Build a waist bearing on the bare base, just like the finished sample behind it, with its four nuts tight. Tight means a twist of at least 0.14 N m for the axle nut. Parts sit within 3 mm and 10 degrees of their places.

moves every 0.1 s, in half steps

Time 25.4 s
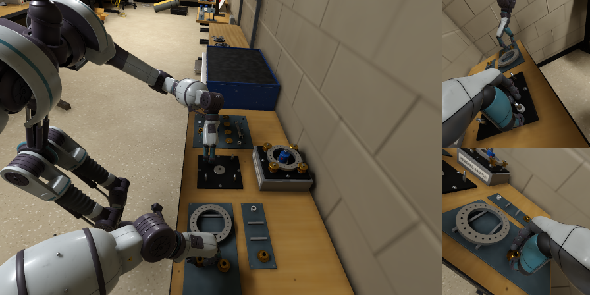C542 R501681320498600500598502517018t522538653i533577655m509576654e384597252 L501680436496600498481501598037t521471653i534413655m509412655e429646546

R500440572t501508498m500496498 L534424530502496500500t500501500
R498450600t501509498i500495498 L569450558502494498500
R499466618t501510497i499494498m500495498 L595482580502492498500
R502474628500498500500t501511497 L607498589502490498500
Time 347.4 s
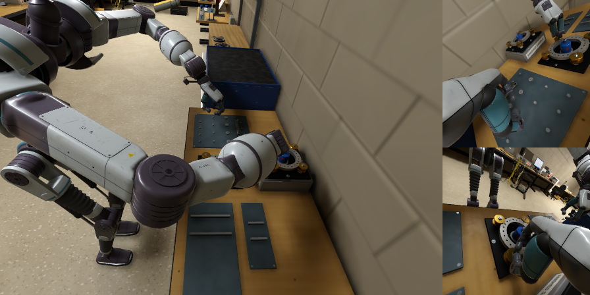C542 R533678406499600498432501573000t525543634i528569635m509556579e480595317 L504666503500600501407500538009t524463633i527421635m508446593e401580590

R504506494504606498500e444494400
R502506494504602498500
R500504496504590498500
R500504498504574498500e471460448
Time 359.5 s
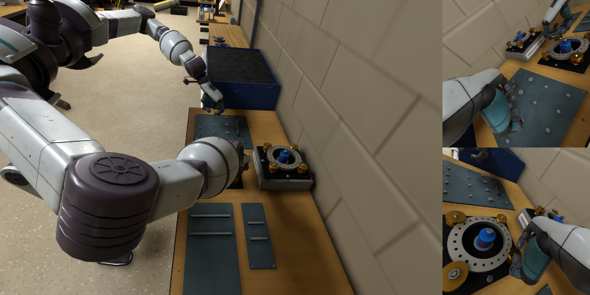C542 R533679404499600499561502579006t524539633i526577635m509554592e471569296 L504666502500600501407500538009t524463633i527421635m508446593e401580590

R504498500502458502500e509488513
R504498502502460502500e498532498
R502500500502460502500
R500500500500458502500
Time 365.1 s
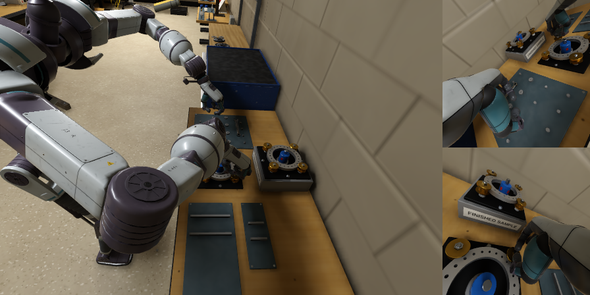C542 R532679403499600501591502459000t524543633i528570635m509556580e476591307 L504666502500600501407500538009t524463633i527421635m508446593e401580590

R500504502496580500500
R502504502496536500500
hold
hold
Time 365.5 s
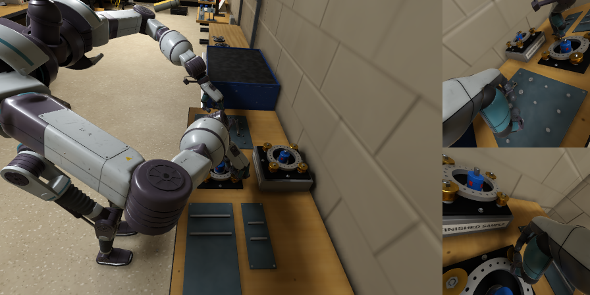C542 R532679403499600501571501430000t523543633i528570635m509556580e480596316 L504666503500600501407500538009t524463633i527421635m508446593e401580590

R502502500498498502500t502508497i501494497m500500499
R502502500498492502500t501503499i500498499
R502502500498484500500t500499500i500501500m500500501
R502502500500474500500m500500501
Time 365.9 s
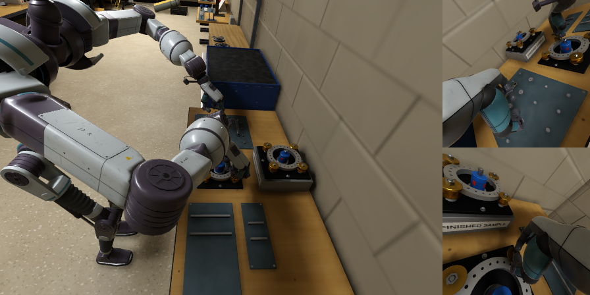C542 R532679403499600499575501434000t524543633i528570635m509556579e479595316 L504666503500600501407500538009t524463633i527421635m508446593e401580590

R502502500500450500500t500498500i500501500e484474461
R504502500502424500500i500502500
R504500498502402500500t500497500i500503500e461456422
R502500498502390502500t500496500i500504500
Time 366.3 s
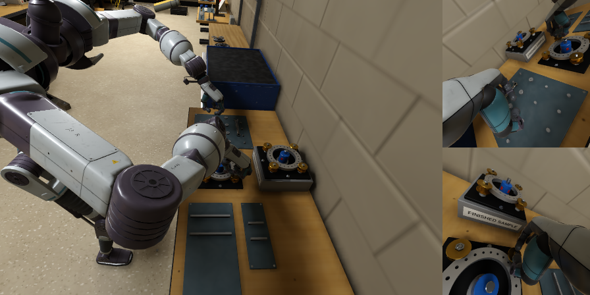C542 R533680404498600499597501477004t524540633i528572635m509556580e475589305 L505666503500600500407500538009t524463633i527421635m508446593e401580590

R504498498502392500500t500496500e456454427
R504500500504398500500t500499500i499503500m500499504
R504498502506410500500t501501500m500499507e480450467
R504498502506426502500t501502500m500500507
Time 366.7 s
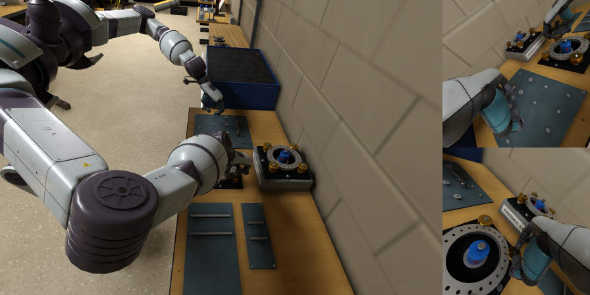C542 R533680404499600498589502546008t524538633i527576635m509555583e469579295 L504666502500600501407500538009t524463633i527421635m508446593e401580590

R502496502504438502500m500500507
R502498502504444502500i499500500m500500506
R502498502504448500500m500499505e519438523
R504498500502454500500
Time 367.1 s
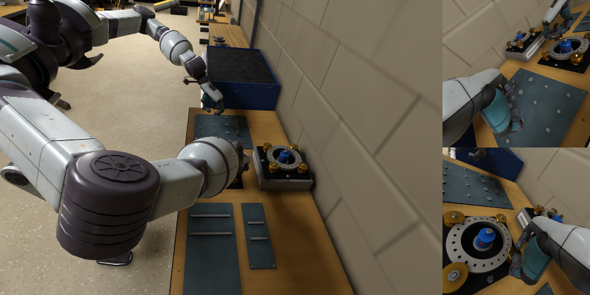C542 R533680404499600499562501578006t524539633i526577635m509554591e471569296 L504666502500600501407500538009t524463633i527421635m508446593e401580590

R504498500500458500500e513476519
R504500502500460502500e500526500
R502500502502462502500e491562487
R500500500502462502500
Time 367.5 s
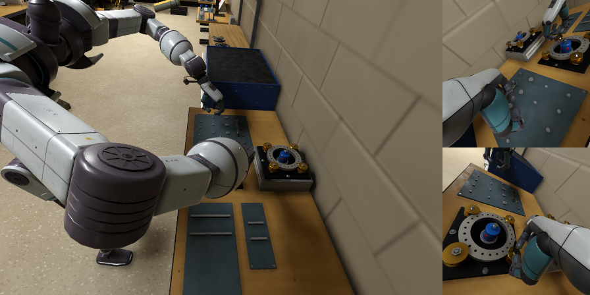C542 R534679405499600499538502593006t524539633i526577635m509554592e471571298 L504666503500600501407500538009t524463633i527421635m508446593e401580590

R500500502502454502500
R502500504500442500500
R500502506500434500500
R502500506500426502500e525544544
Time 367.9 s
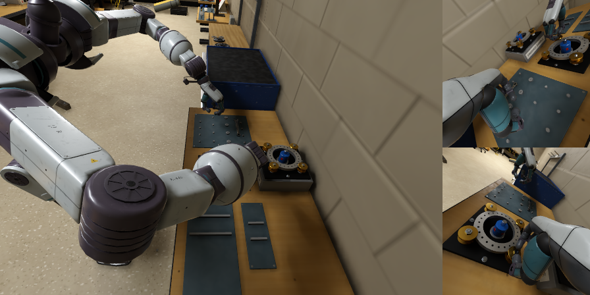C542 R534679405500600499500501600006t524539633i526577635m509554592e472583299 L504666502500600501407500538009t524463633i527421635m508446593e401580590

R500500504500412502500
R500500504500396502500e549526587
R498500504498388502500
R498500506498384502500e557500616
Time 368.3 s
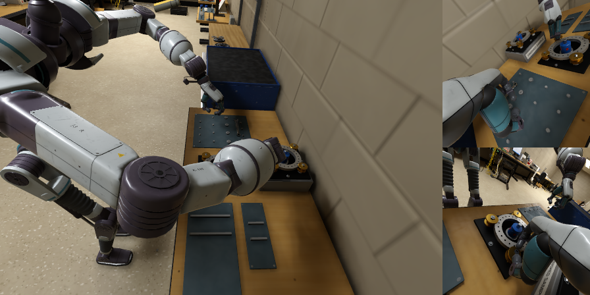C542 R534679405500600501436499577006t524539633i526577635m509554592e480589314 L505666502500600501407500538009t524463633i527421635m508446593e401580590

R496502504496384502500
R498498502496384500500e545486611 L500500500
R496500500494382500500
R498500500494392498500e527476584
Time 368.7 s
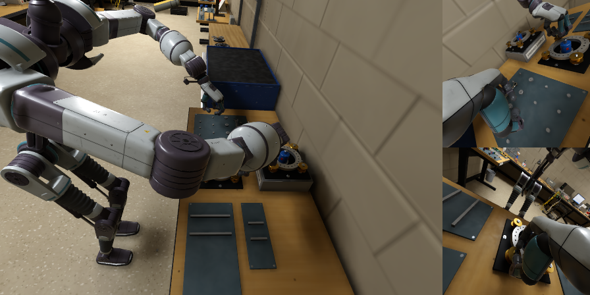C542 R532679406499600502400499505006t524539633i526577635m509554592e489588335 L505666502500600501407500538009t524463633i527421635m508446593e401580590

R498502500494434500500
R502498498494476500500
hold
hold
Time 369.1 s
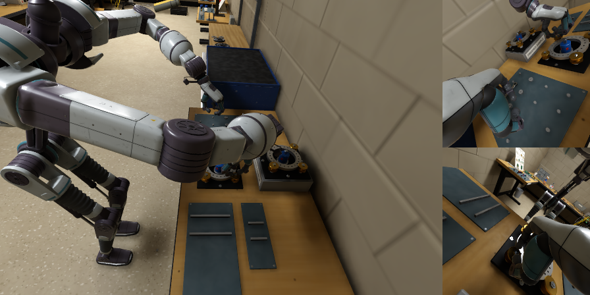C542 R532679406498600500403498476006t524539633i526577635m509554592e490586341 L504666502500600501407500538009t524463633i527421635m508446593e401580590

R502500500498500498500
R500500500
Rt500504500i501496500
Rt500505500i501495500
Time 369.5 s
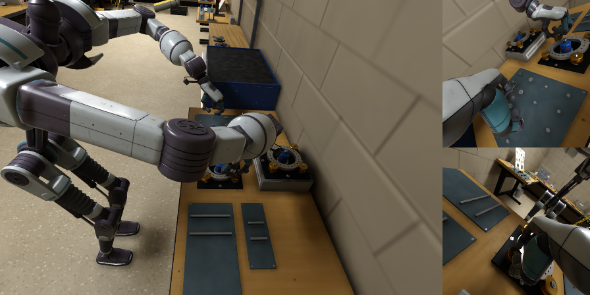C542 R532679406499600499403499476005t524540633i526576636m509554592e490586341 L505666503500600501407500538009t524463633i527421635m508446593e401580590

Ri501495500
Rt499503500i500495500
Rt500503500i500500499
Rt500498500i500499499
Rt501501499i501496498m500500499
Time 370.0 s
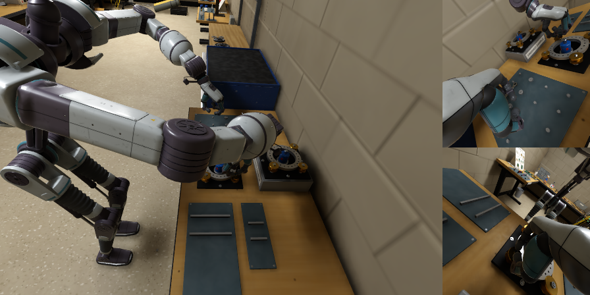C542 R532679406499600499403499476000t524544633i527573636m509554592e490586341 L504666502500600501407500538009t524463633i527421635m508446593e401580590

Rm500500497
R500500502500528500500t500503499i501495498m500500496
R502502502500574500500t500503499i501495498m500500496e487512455
R504502500500606500500t500504498i501494497m500500496
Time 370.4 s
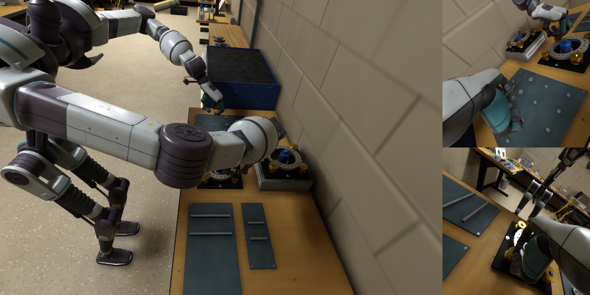C542 R532679406499600498400499508000t524544633i527571635m509554588e489587337 L504666503500600500407500538009t524463633i527421635m508446593e401580590

R506502498502616500500t501505498m500500496e466514406
R506502498502618498500i501493498m500500496
R506502498502620498500t501506497i501493497m500500496e451502387
R504504496504616500500t500507497
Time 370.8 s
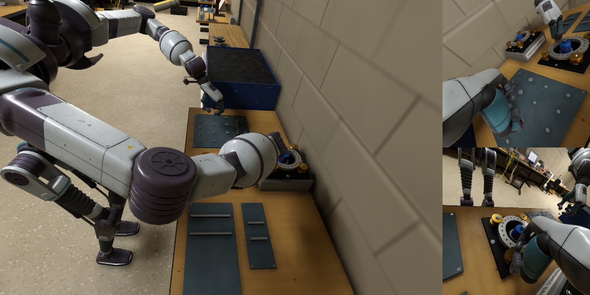C542 R533679406499600497439502579000t525543633i527570635m509554583e482588318 L504666502500600501407500538009t524463633i527421635m508446593e401580590

R504504496504612498500i501493496m500501497e446484397
R502504496504602498500
R502504498504586498500e462466436
R502504498504574498500t501508496m500501498
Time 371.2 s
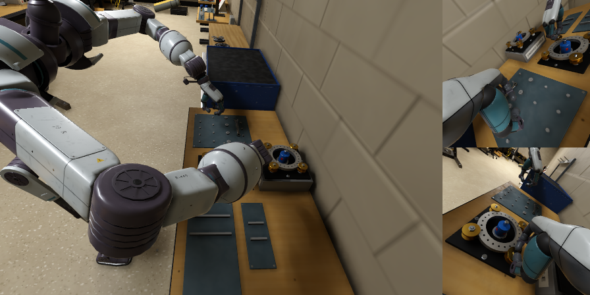C542 R534679405499600498501502600000t524543633i527570635m509555581e473583301 L504666502500600501407500538009t524463633i527421635m508446593e401580590

R502504498502568498500
R500504498502558498500e493446484
R500504498502548500500
R500504500502544500500
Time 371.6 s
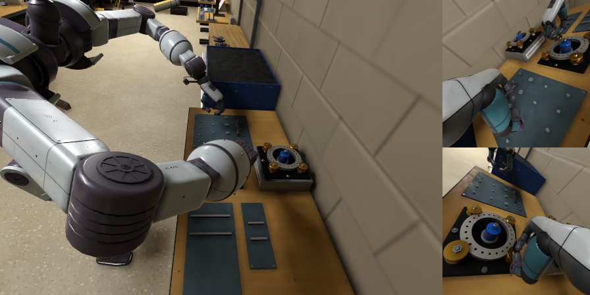C542 R534679405498600499540502592000t525543633i527570635m509556579e471572297 L504666502500600501407500538009t524463633i527421635m508446593e401580590

R500504500500542500500e500470500
R498504500500542500500
R498504500500544500500
R498504500500550498500
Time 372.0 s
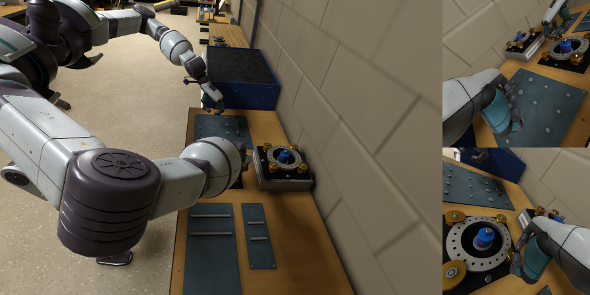C542 R534679404498600499566502575000t524543633i527570635m509556579e470570296 L505666502500600501407500538009t524463633i527421635m508446593e401580590

R498504500500556498500
R498502500500558498500e490552491
R498502500498564498500
R498502500498580498500e509550519
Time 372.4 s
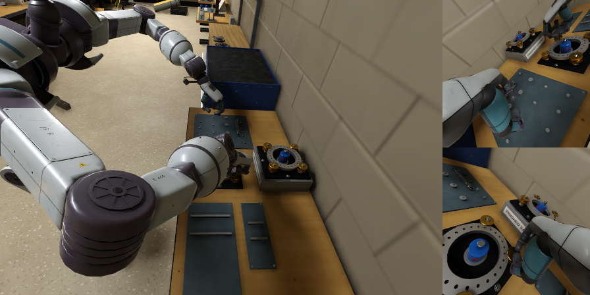C542 R534679403498600500592502540000t524543633i527570635m509556579e468580294 L504666502500600501407500538009t524463633i527421635m508446593e401580590

R498502500498596498500
R498502500498608498500e536550562
R498504500498614500500e547546583
R498504502498618500500
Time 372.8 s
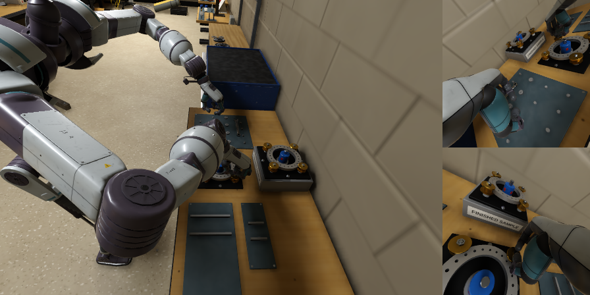C542 R533679403498600502594502465000t524542633i527570635m509556579e474590304 L504666502500600501407500538009t524463633i527421635m508446593e401580590

R498504504496610500500e546550597
R498504502494572500500
hold
R502502500496506502500
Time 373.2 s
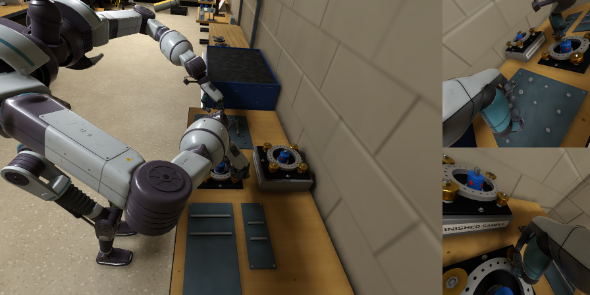C542 R532679403499600500571501430000t523543633i527570635m509556579e479597316 L505666503500600501407500538009t524463633i527421635m508446593e401580590

hold
hold
R502502500498496500500t502507497i501495498
R502502500500492500500t500502499i500498499
